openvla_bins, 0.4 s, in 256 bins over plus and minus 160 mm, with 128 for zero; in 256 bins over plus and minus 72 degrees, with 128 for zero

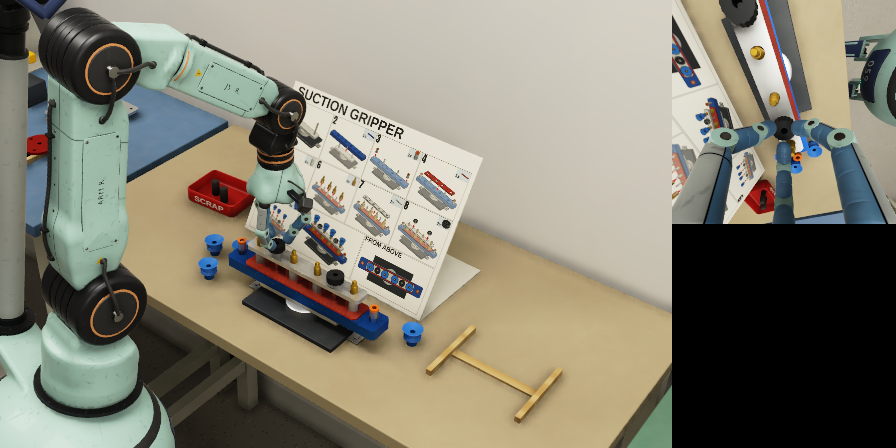R -101 21 1669, -3 82 57, -100 2 -8, 21, tips 0 -19 147, 16 9 147, -16 9 146. Base. Camera 1966, 2 -82 -58

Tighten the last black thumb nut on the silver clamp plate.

128 133 132 129 109 115 38 128 128 128 128 128 128 128 128 128 128 128 128
